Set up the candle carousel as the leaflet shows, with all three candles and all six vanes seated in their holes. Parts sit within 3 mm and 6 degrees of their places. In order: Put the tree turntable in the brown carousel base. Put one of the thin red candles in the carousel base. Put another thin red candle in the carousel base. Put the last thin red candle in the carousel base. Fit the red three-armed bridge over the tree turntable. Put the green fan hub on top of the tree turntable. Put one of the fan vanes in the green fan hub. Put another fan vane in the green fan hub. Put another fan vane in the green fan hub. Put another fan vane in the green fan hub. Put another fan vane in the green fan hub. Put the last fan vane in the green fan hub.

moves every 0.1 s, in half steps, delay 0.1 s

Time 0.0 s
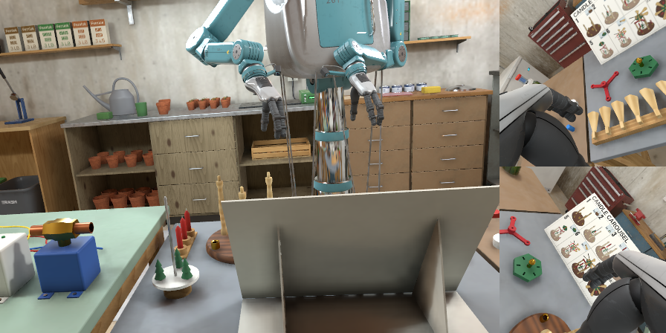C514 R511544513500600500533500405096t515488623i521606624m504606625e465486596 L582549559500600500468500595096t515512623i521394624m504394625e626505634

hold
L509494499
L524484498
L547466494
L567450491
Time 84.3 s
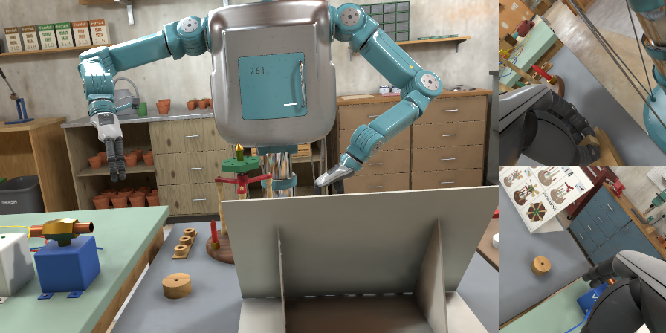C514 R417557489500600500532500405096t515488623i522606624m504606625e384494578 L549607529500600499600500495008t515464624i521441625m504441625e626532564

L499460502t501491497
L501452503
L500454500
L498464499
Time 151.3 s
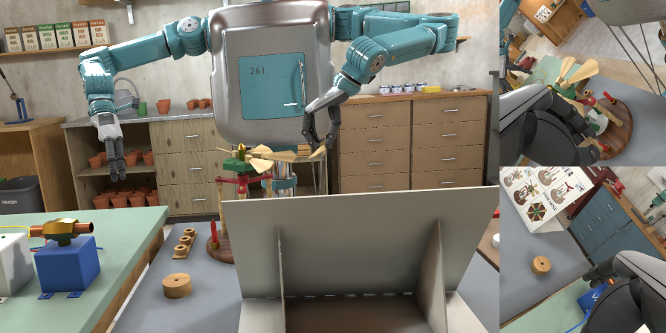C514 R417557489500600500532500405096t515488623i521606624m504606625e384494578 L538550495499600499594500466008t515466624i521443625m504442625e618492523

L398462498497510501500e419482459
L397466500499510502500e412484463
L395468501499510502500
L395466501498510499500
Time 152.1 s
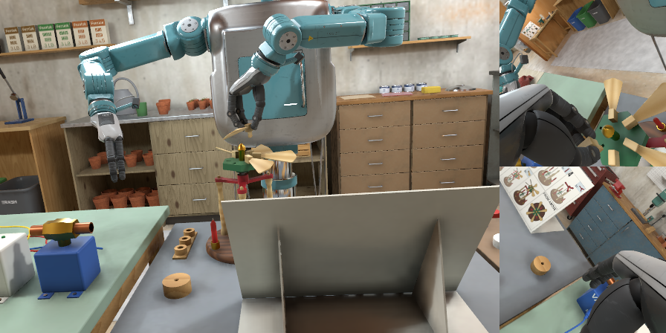C514 R417557489500600500532500405096t515488623i521606624m504606625e384494578 L494536495499600497588499452008t515466624i521443625m504442625e579487510

L476570502497508501500e466532506
L497570501497504501500m500504498e489538507
L502546501
L499522502
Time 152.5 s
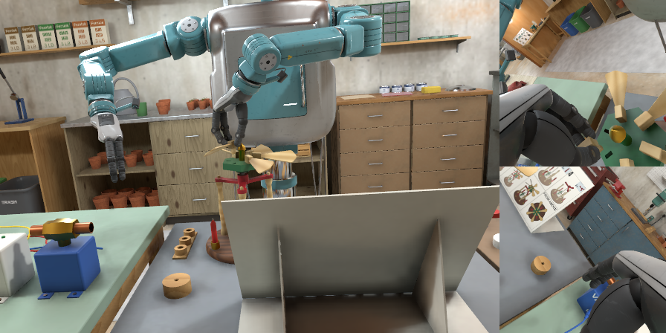C514 R417557489500600500532500405096t515488623i521606624m504606625e384494578 L486547495499600497584499446008t515466624i521443625m504442625e569492511

hold
L500502500
hold
hold
hold
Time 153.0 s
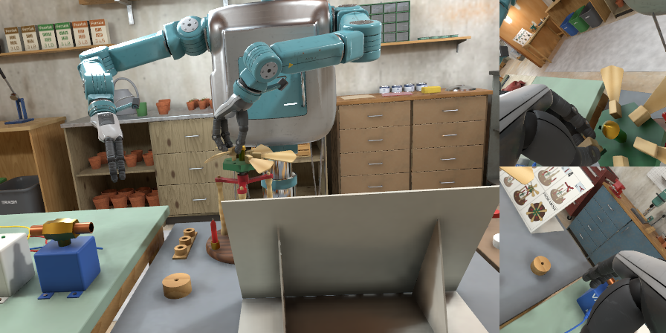C514 R417557489500600500532500405096t515488623i521606624m504606625e384493578 L486550495498600497584500446008t515466624i521443625m504443625e568494512

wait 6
L501500498502502501500
L503500499504502501500
L503502499504502500500
L501506498
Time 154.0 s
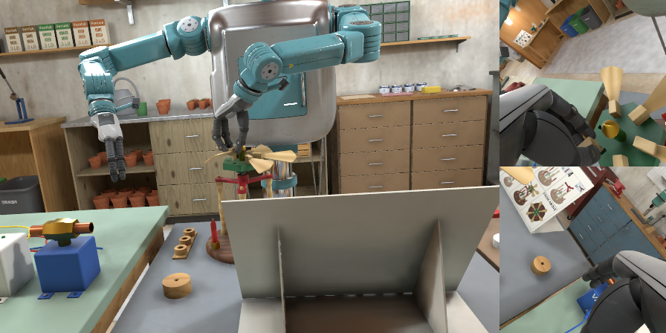C514 R417557489500600500532500405096t515488623i522606624m504606625e384493578 L486550495498600498584501445008t515466624i521443625m504443625e568494512

L498508499
L498508499
L500506500
hold
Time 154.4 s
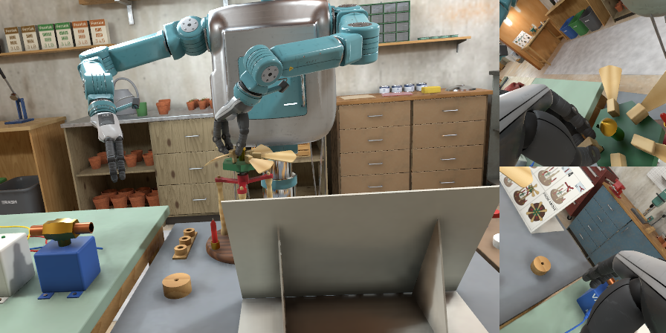C514 R417557489500600500532500405096t515488623i521606624m504606625e384493578 L486552495498600499584501445008t515466624i521443625m504443625e567495512

hold
hold
hold
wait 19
L498508499
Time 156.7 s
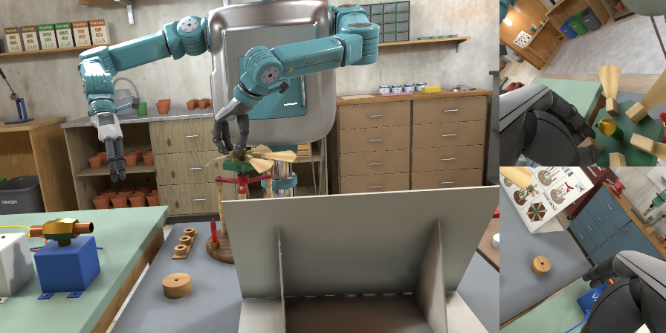C514 R417557489500600500532500405096t515488623i522606624m504606625e384493578 L486552495498600499584501445008t515466624i521443625m504443625e567495512

L498514499499498497500
L497516501
L498512499501496498500
L498508499501498498500
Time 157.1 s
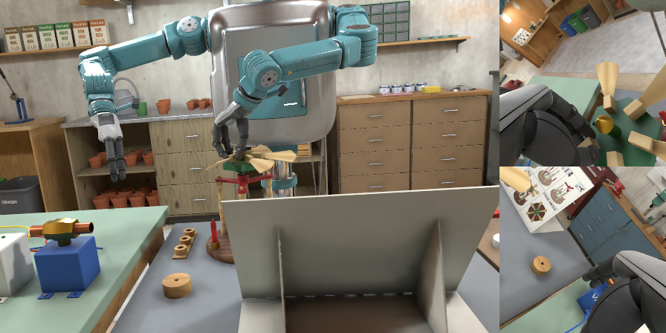C514 R417557489500600500532500405096t515488623i521606624m504606625e384493578 L486555495500600499584500446008t515466624i521443625m504443625e566496512

L500504500
L500502500
hold
hold
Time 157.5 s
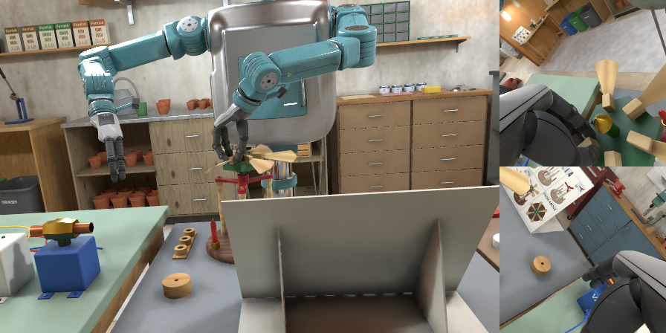C514 R417557489500600500532500405096t515488623i522606624m504606625e384493578 L486556495500600499585499447008t515466624i521443625m504443625e566497513

hold
L501500498500490500500
L503500497500480500500
L508500496500472500500
L510500497500468500500
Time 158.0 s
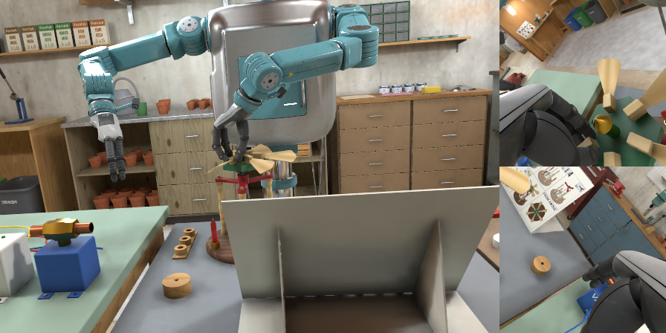C514 R417557489500600500532500405096t515488623i521606624m504606625e384493578 L486556495501600499587499451008t515466624i521443625m504443625e568497512

L510500497500464500500e537484493
L508500496500464500500
L510500495500464500500
L510500497500464500500
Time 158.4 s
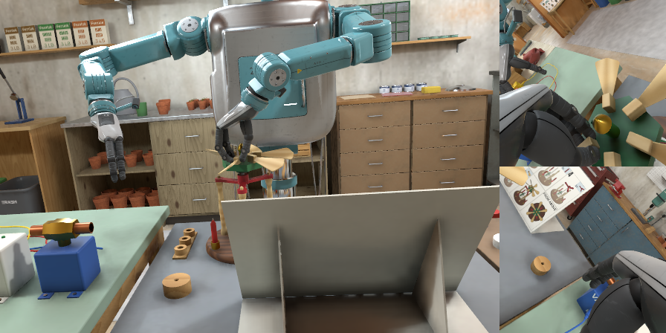C514 R417557489500600500532500405096t515488623i521606624m504606625e384494578 L488556494501600499597499476008t515466624i521443625m504443625e575494511

L511500500499462502500
L511500500500462500500
L511500500502464501500e518470496
L508500501502464501500e510474497
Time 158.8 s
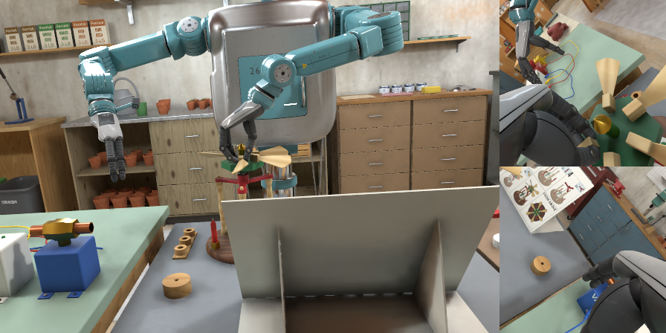C514 R417557489500600500532500405096t515488623i521606624m504606625e384494578 L490556493501600499600499503008t515466624i521443625m504443625e581490510

L510500502500464500500
L511500504500464500500
L511500506500462500500
L509500505500464500500
